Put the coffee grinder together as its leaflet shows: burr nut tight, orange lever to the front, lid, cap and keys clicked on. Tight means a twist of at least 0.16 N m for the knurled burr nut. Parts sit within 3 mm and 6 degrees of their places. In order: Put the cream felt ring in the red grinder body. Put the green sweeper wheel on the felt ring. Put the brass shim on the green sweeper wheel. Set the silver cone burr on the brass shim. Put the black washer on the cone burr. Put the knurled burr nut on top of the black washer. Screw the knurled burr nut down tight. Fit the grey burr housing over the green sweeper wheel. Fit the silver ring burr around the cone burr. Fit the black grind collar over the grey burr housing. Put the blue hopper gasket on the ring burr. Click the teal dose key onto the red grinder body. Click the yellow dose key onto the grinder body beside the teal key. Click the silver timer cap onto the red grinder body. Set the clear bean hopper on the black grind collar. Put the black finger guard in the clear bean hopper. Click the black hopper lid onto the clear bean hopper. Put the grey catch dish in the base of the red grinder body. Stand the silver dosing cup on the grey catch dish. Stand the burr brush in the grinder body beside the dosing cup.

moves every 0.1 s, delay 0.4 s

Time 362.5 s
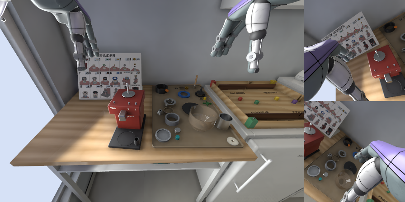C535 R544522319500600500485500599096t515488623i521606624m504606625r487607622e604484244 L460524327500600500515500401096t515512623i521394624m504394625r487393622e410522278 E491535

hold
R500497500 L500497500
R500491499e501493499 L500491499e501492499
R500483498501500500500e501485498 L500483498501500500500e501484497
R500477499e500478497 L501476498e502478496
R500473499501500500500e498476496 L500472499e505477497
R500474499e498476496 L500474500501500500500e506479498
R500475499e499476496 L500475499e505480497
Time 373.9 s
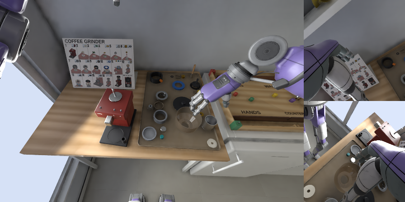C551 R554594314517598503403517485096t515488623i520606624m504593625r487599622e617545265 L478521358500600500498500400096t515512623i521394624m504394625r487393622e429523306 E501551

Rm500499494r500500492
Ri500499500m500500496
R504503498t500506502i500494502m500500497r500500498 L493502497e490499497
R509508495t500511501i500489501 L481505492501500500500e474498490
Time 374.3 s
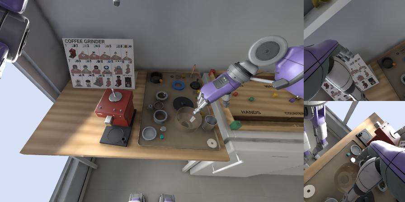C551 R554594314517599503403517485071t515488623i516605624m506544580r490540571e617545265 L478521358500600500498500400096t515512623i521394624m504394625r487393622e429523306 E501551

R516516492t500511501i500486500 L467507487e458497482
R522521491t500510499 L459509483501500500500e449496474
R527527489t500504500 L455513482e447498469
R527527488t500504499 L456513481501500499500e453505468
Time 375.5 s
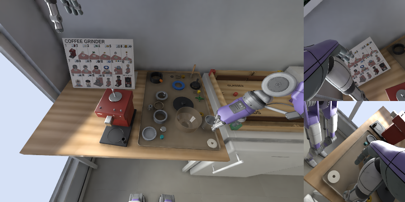C551 R575616304517599502402517486047t514504623i515589624m506543575r490540566e623545249 L441532343500600504498504400096t515512623i521394624m504394625r487393622e390527280 E501551

R500511501 L453513481501500500500
R499505500 L453514481501500500500
L454513482501500500500
L457511483501500500500
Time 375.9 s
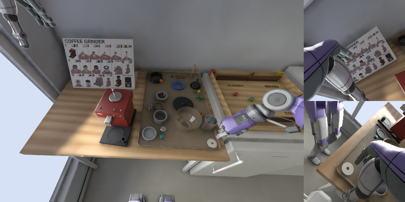C551 R582628301517599502402517486047t515504623i515589624m506543575r490540566e623546246 L421537334500600506498506400096t515512623i521394624m504394625r487393622e378531259 E501551

L464510486501500500500
L475508491
L486505495
L494502498
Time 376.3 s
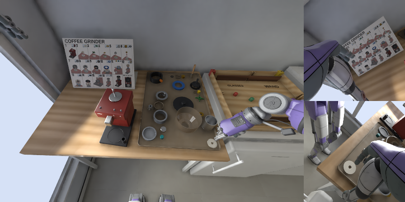C551 R582631301517599502403517486047t515504623i515589624m506543575r490540566e623548247 L401543327500600507498508400096t515512623i521394624m504394625r487393622e374528236 E501551

hold
hold
R500507500
R500514501
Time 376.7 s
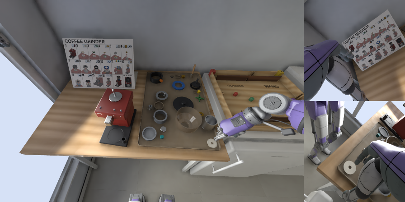C551 R582631301517599502403517486047t515504623i515589624m506543575r490540566e623548247 L390546322500600508497508400096t515512623i521394624m504394625r487393622e374525225 E501551

R501519500
R501520500
R501517500
R501512501
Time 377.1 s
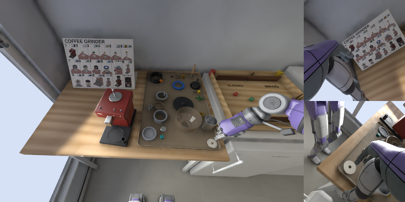C551 R582632301517599502403517486047t515504623i515589624m506543575r490540566e623548247 L389546322500600508498508400096t515512623i521394624m504394625r487393622e374525225 E501551

R500506500
R500502500501500499500
Ri499501500
hold
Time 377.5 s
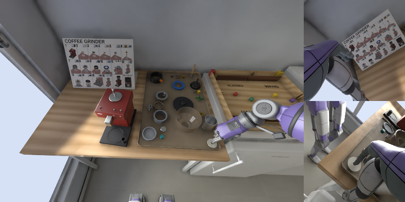C551 R582640301517599502403517486047t515504623i515589624m506543575r490540566e621552249 L389546322500600508498508400096t515512623i521394624m504394625r487393622e374525225 E501551

R500502500
R499501500
R497501500
R495501500i500502499
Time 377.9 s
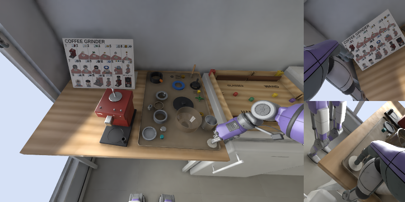C551 R582641301517599503403517486046t515504623i515588624m506543575r490540566e621552249 L390546322500600508498508400096t515512623i521394624m504394625r487393622e374525225 E501551

R493501501i500503499
R491500501i500504499
R489499501
R489499500i500502500
R490499499i500499501
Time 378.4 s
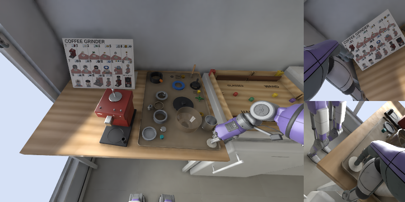C551 R581641301517598503403517486046t515504623i515587624m506543575r490540566e621552249 L390546322500600508498508400096t515512623i521394624m504394625r487393622e374525225 E501551

R491500500
R492500501
R494500501
R496500501
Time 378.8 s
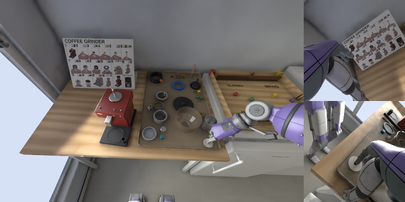C551 R576641301518598503403518486047t515504623i515591623m506543575r490540566e621553250 L390546322500600508498508400096t515512623i521394624m504394625r487393622e374525225 E501551

R497497500
R498493500500500501500t500501499i500498496
R497491500499502503500t500505493i500492487
R493492500499503505500t500510485i500496492
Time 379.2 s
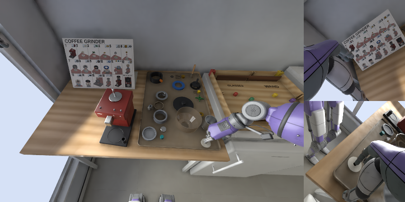C551 R573641302518598503403518486047t515504623i515589624m506543575r490540566e620554251 L389546322500600508498508400096t515512623i521394624m504394625r487393622e374525225 E501551

R489495499499503507500t500506489i500497492
R487499498499504508500t501504492i501497495
R487503498499504507500t500504501i501493497m500500499r500500499e499501501
R487504499500503506500t500501498i500499497r500499500
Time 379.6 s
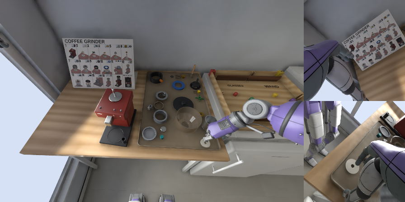C551 R572638302515599502402515487039t515508619i515582616m506543575r490540566e620553251 L390546322500600508498508400096t515512623i521394624m504394625r487393622e374525225 E501551

R489503500500502505500t500504499i500497500r500500499
R492503499499502504500t501507498i501493499m500500497r500500497
R497501500500501502500t500498499i500501499m500500501r500500501
R499501500i500504499m500500501
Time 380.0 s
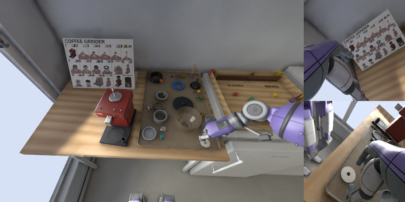C551 R565638301504600501400504493029t515516610i516577610m506543574r490540566e620554251 L389546322500600509498509400096t515512623i521394624m504394625r487393622e374525225 E501551

R500500500r500500502
Rt500498500
R500501500
R500507500
